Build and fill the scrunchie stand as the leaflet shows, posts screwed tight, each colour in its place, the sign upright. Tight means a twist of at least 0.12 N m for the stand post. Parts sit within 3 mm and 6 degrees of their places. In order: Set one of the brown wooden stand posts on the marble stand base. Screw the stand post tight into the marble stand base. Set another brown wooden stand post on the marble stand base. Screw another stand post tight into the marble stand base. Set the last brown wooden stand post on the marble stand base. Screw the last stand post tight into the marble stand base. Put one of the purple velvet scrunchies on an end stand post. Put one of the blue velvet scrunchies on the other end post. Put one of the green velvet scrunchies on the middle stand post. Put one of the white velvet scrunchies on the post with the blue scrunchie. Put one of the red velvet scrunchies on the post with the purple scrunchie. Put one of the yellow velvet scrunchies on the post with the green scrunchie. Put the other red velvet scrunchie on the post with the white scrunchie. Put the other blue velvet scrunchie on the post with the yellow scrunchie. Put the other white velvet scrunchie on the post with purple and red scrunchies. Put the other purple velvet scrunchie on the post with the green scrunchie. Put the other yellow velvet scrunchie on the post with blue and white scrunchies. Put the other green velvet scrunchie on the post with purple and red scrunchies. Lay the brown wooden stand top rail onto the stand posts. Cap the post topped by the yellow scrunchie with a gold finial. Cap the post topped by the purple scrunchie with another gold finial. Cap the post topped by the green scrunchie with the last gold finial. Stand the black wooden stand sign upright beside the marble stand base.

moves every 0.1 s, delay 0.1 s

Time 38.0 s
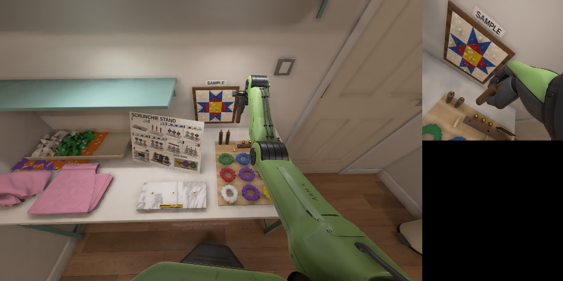C548 R537612403499600501496499600016t515532624i524564625m505561624r490543555e542585309 E505548

R500478500e500478500
R500479500e500479500
R499479500e500479500
R499479500t501514496i499491497m501496499e500479500
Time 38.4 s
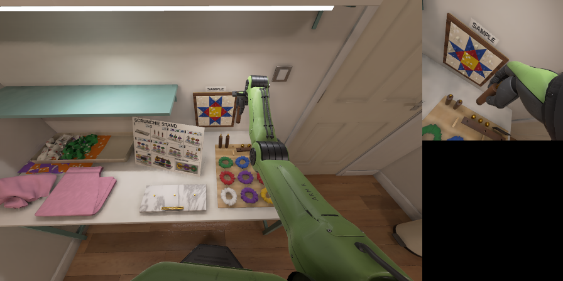C548 R537612403499600500496500600016t515532624i523564625m505561624r490543555e542585309 E505548

R500479500t501512496i499492497m501497499e500479500
R500478499t501511497i499492498e500479500
R500478500t501510497m500497499e500478500
R500478500t501509497i499493498e500478500
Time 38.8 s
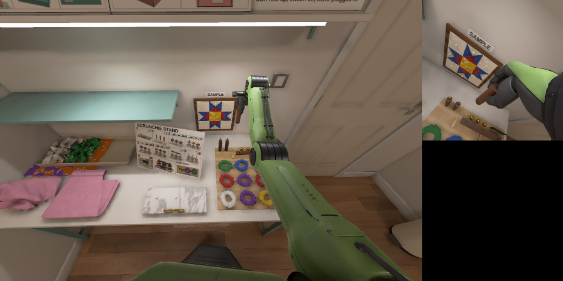C548 R537612403499600501496499600016t515531624i524564625m506561625r490543555e542585309 E505548

R500479500t501508498m500498499e500478500
R500478500e500478500
R500479500e500479500
R500482500t502510497e500480500
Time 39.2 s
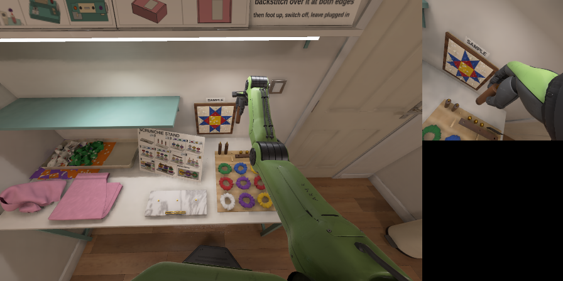C548 R537612403499600501496499600017t514531624i524563625m506561624r490543555e542585309 E505548

R500487500t502511497e500483499
R500491500m500497499
R500495499i498492498
Rt502511497
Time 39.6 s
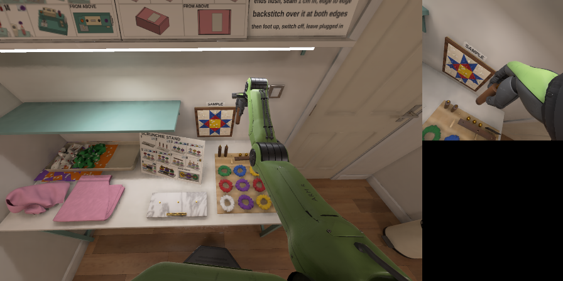C548 R537614403499600500496499600016t515531624i524564625m506561624r490543555e542586309 E505548

hold
hold
R503504498499502501500
R507510495498504502500
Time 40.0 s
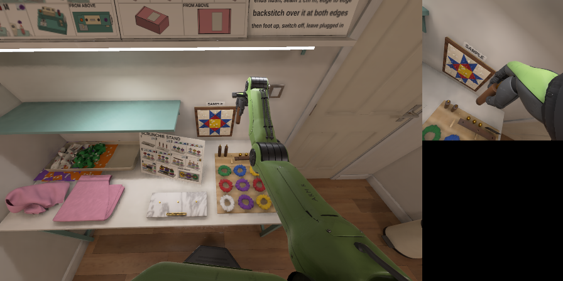C548 R538614403499600500497500600016t515531624i524564625m506561624r490543555e542586308 E505548

R515520490497508503500
R522528485495512505500t502510497m500498499
R526532482495514505500
R525532482495515505500
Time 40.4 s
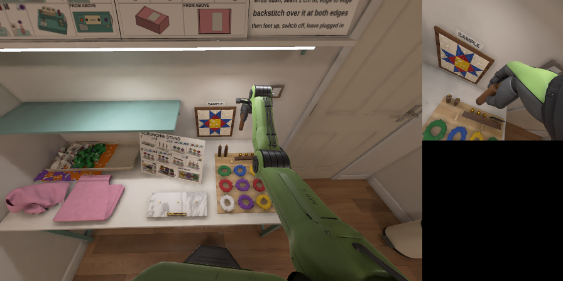C548 R546625397493600495512506599016t515531624i524564625m506561624r490543555e546594304 E505548

R524533479495515505500
R524532477495515504500
R525532476495514503500t502511497m500497499
R525530475495514503500
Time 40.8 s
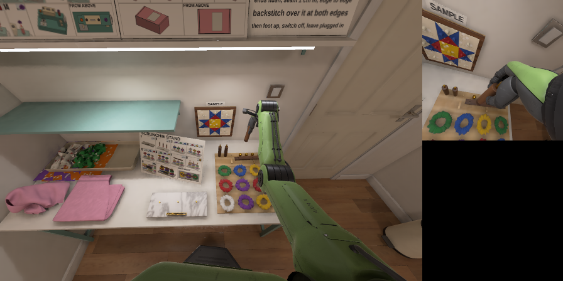C548 R556638388485598490533514593016t515531624i524564625m506561624r490543555e551604298 E505548

R524530474495515503500
R524529473496515502500
R524528472496515502500
R524526471496515501500
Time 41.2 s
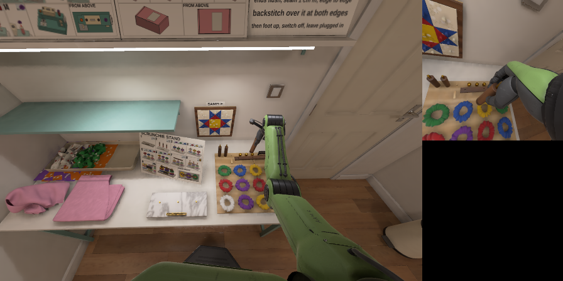C548 R566651376478597488552522583016t515531624i524564625m506561624r490543555e557613289 E505548

R524525471496515501500
R523524470496515501500
R523524467496515500500
R523524466496514500500
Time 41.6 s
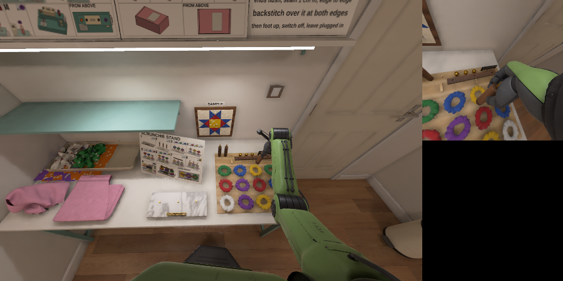C548 R575662363474596488568527568016t515531624i524564625m506561624r490543555e562620279 E505548

R523522465496514499500
R522520465497515499500
R522518464497515498500
R522517463497515498500
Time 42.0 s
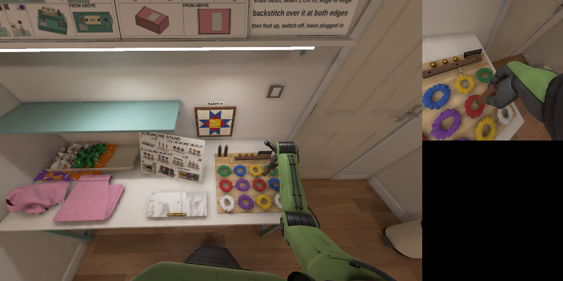C548 R585671349473596490582528550016t515531624i524564625m506561624r490543555e568625267 E505548

R520516462497514498500
R519514461498514497500
R519512460498514497500
R518511459498514496500
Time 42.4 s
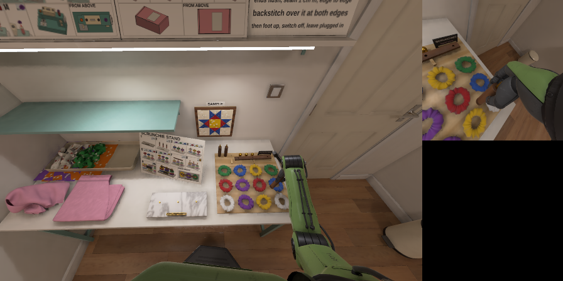C548 R593677332475597492591526531016t515531624i524564625m506561624r490543555e573629254 E505548

R519509459498514496500
R519507459498514495500
R518505459499514495500
R517504458499514495500
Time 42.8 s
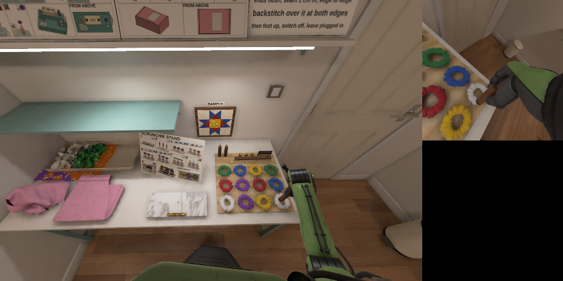C548 R602680315480598495597520511016t515531624i524564625m506561624r490543555e579629239 E505548

R516502456499513494500
R514501456499513494500
R513499456500513494500
R512496457500512493500
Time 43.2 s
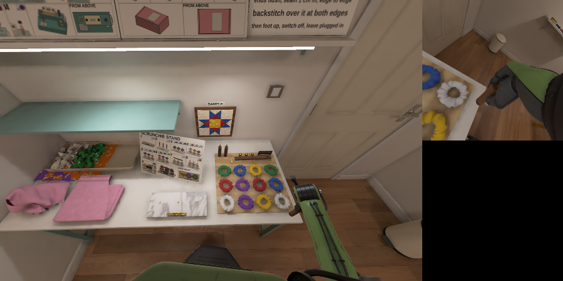C548 R608681296489599498599511491016t515531624i524564625m506561624r490543555e585626224 E505548

R512494457500512493500
R511493460501511493500
R508493470501508494500
R504494481500505496500
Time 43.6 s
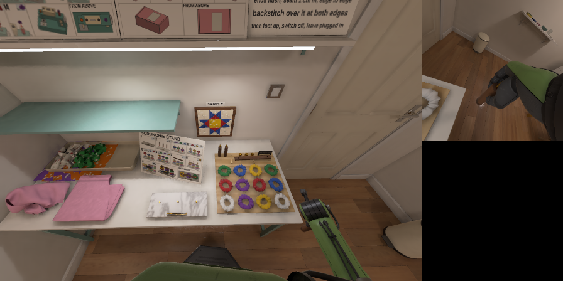C548 R613678280499600501597501476016t515531624i524564625m506561624r490543555e591620212 E505548

R501497491
hold
hold
hold
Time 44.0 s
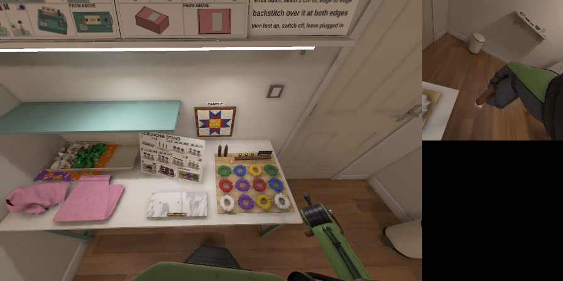C548 R614677278500600500597500474016t515531624i524564625m506561624r490543555e592619210 E505548

R500500500500501500500 B500500501
B500500506
B500500512
B499500520
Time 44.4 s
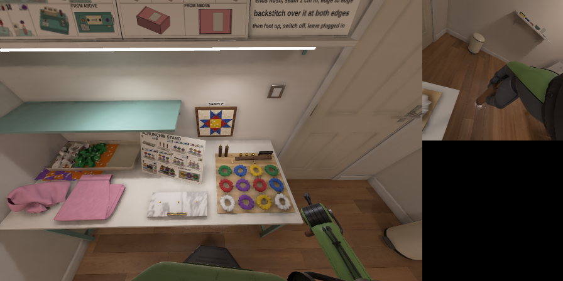C548 R614677278500600501596500473016t515531624i524564625m506561624r490543555e592619210 E505548

Rt501510497m500498500 B499500526
B499500532
B499500538
R500500501 B499500544
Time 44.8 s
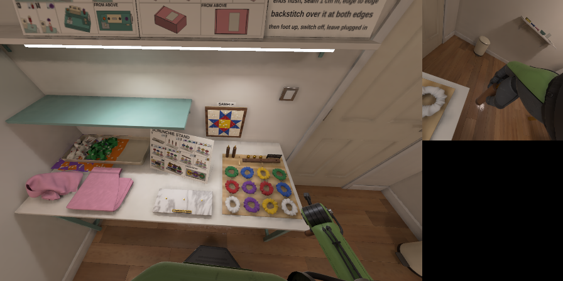C548 R614677278500600501596500473016t515531624i524564625m506561625r490543555e592619210 E505548

B499500549
R499499501t501509497m500498499 B499500554
R499499501500499500500t501509498 B498500560
B498500565
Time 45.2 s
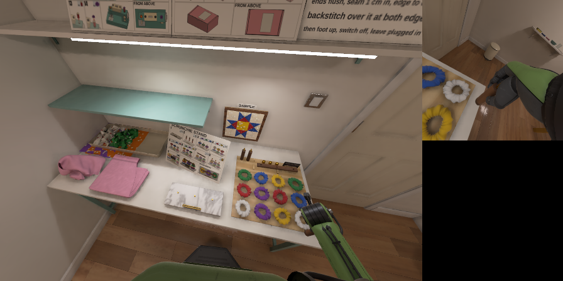C548 R614677278500600500597500474016t515531624i524564625m506561625r490543555e592619210 E505548

Rt501510497 B498500569
B498500572
B498500576
Rt501509498i499493498 B498500579
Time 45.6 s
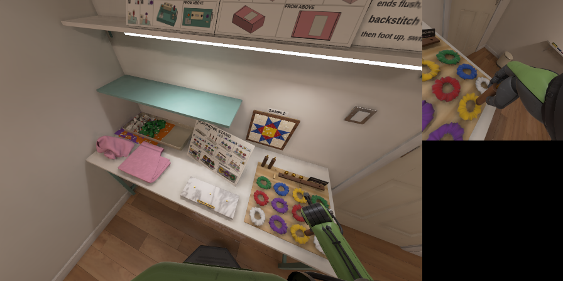C548 R614677278500600500597500474016t515531624i524563625m506561625r490543555e592619210 E505548

B498500581
Rt502511497i499492497 B498500583
B498500585
Rt502510497 B497500587
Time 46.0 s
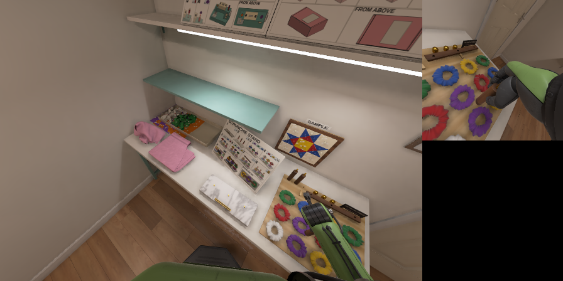C548 R614677278500600500597500474016t515531624i524563625m506561625r490543555e592619210 E505548

B497500588
B498500588
B498500587
Rt502511497m500497499 B498500586
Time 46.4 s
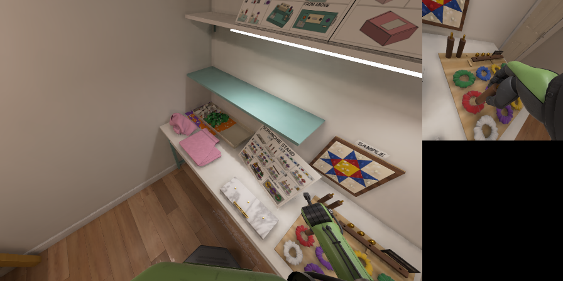C548 R614677278500600500597500474016t515531624i524563625m506561625r490543555e592619210 E505548

B497500585
Rt502512497 B497500583
B498500580
B498500578
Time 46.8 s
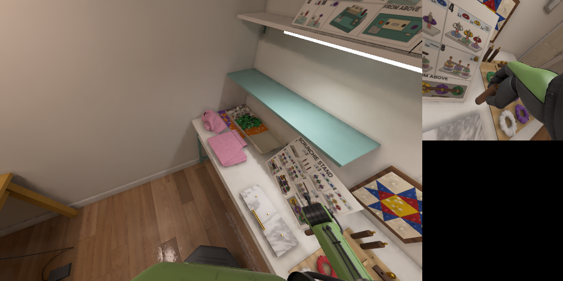C548 R614677278500600500597500474016t515531624i524563625m506561625r490543555e592619210 E505548

B498500575
Rt501510497m500498499 B498500571
Rt501509497 B498500566
B498500561
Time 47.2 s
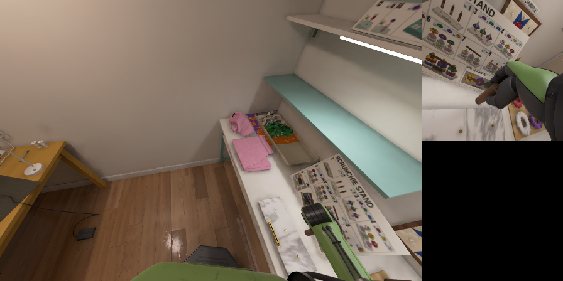C548 R614677278500600500597500474016t515531624i524563625m506561625r490543555e592619210 E505548

Rt502509498i498493498 B498500557
Rt502511497i498492498 B499500552
Rt502513497i498491498m500497499 B499500546
Rt502513496 B499500540
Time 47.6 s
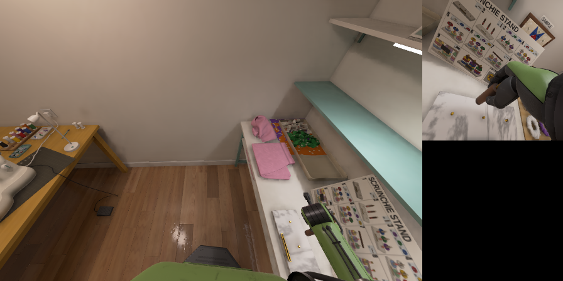C548 R614677278500600500597500474016t515531624i524564625m506561624r490543555e592619210 E505548

R500500499t502512497i499491497 B499500534
Rt501510497i499492497 B499500528
Rt501508498m500498500 B499500522
Rt501507498i499493498m500499500 B499500516
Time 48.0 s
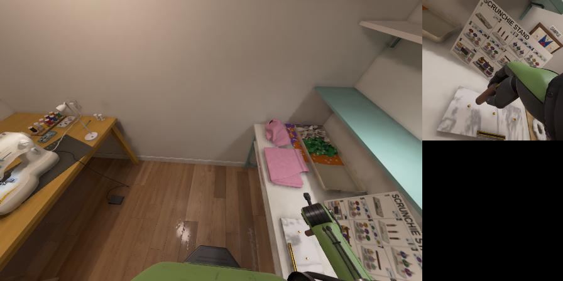C548 R614677278500600500597500474016t515531624i524563625m506561625r490543555e592619210 E505548

R500500499 B500500509
Rt501507498i499494498
hold
hold
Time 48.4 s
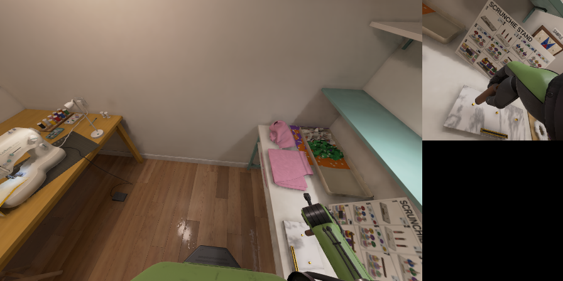C548 R614677278500600500597500474016t515531624i524563625m506561625r490543555e592619210 E505548

R500500500500497500500 B500500500
R500500500500493500500t502509498
R499499500500488500500i498493498m500498499
R499499500500484500500
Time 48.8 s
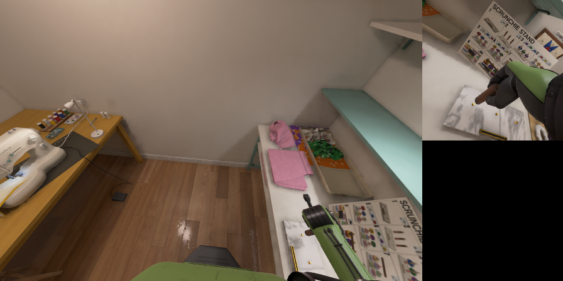C548 R614677278500600500599500484016t515531624i524563625m506561625r490543555e593617208 E505548

R499500500500482500500
R500500500500482500500
R500500500500482500500
R499500500501482500500
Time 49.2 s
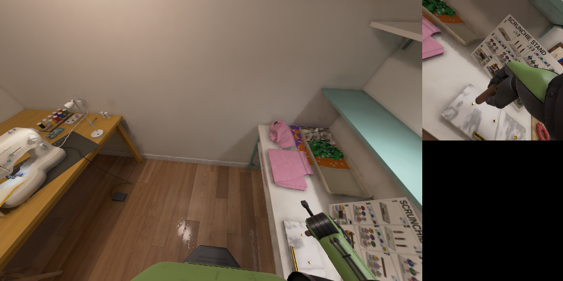C548 R614677278500600500599500510016t516531624i524564625m506561625r490543555e597612202 E505548

R499500500501483500500
R500500500500483500500
R500500500500482499500
R499500500500482500500
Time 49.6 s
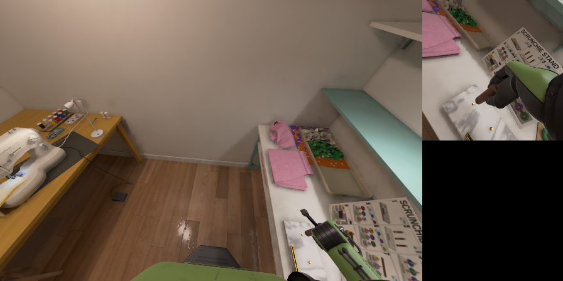C548 R614677278501600501593499536016t516531624i524564625m506561625r490543555e602605199 E505548

R499500500501482500500
R500500500501483500500
R500500500500487500500t500508497i499494498
R500500500500491500500
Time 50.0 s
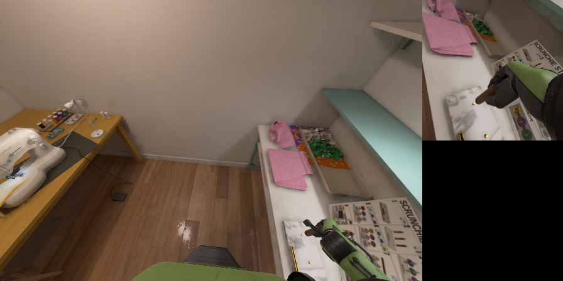C548 R613677278501600501582499557016t516531624i524564625m506561625r490543555e607597197 E505548

R500500500500495500500
Rt501511497i499492498m500498499
Rt502515496i499491498m500496498
Rt502516495i499490497m500495498
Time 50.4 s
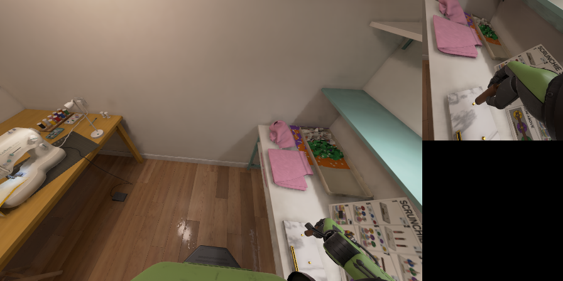C548 R613677278501600501580499560016t515531624i524563625m506561625r490543555e608595197 E505548

hold
Rt502514496
R500499500500498500500t501513496i498491497m500496498
R500500500500495500500t501512497
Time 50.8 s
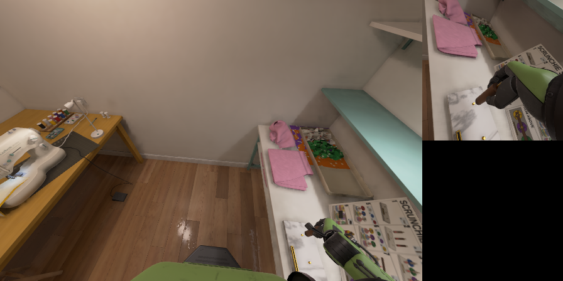C548 R613677278501600501579499561015t515532624i524563625m506560624r490543555e609595197 E505548

R499500500500491500500m500496499
R499500500500486500500t502512497i498492498m500497499
R499500501499483500500t502512497
R500500501499482500500t502510497
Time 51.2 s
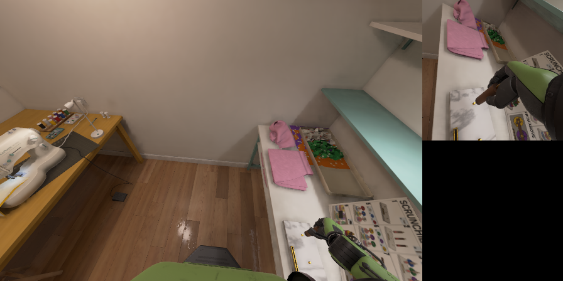C548 R613678278500600501566499575016t515532624i524563625m506561625r490543555e612589198 E505548

R500500500499482501500t502509498i499493498m500498499
R499500500499482501500t501507498
R499501500499482501500i499494498m500499499
R499501500500482500500t501506499m500499500
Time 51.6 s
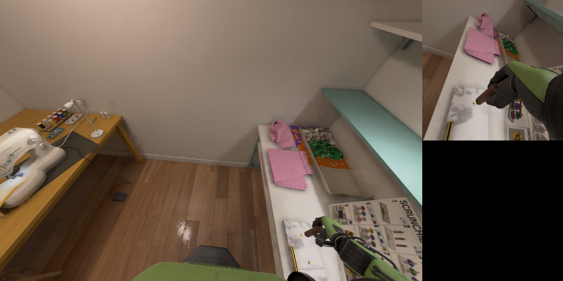C548 R613678278499600499544501590016t515531624i524563625m506561624r490543555e617582201 E505548

R499500501500482500500
R499500500500482500500t501508498
R500500500501482500500
R500500500501482500500t501507498
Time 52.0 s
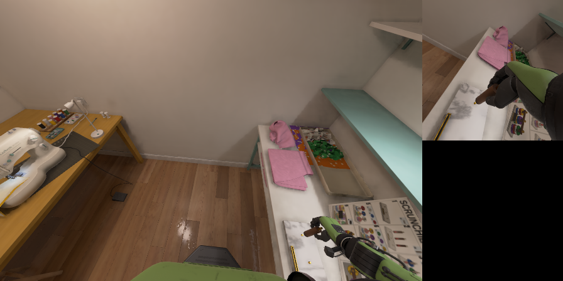C548 R612678278500600500519500598016t515531624i524563625m506561625r490543555e620577204 E505548

R499500500502485500500t501505499i499495499r500500501
R499500500502489500500
R499500500501493500500
Rt501505499i499496499m500500499r500500501
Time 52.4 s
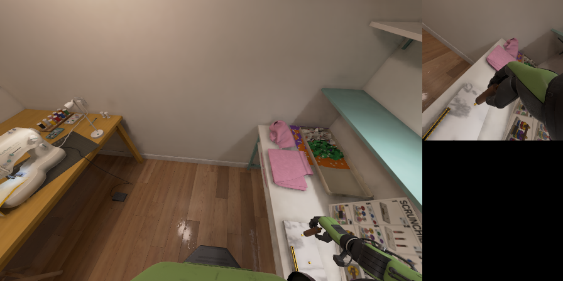C548 R612678278500600502501498600017t515530624i524563625m506561625r490543556e621575206 E505548

R500500500t501504499r500499502
Ri499497499m500501500
Rt501505499r500499502
Rt502516495i499491497m500495498
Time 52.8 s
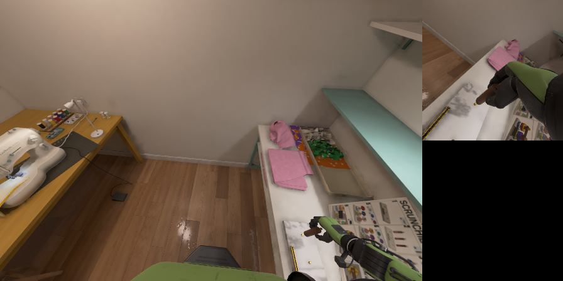C548 R612678278500600502501498600018t515530624i524564625m506562625r490542558e621575206 E505548

Rt504530487i498484494m499487494
Rt506542477i497477490m499481490r500500499
Rt506540478i496477490r500501498
Rt506540479i495475490m499481491
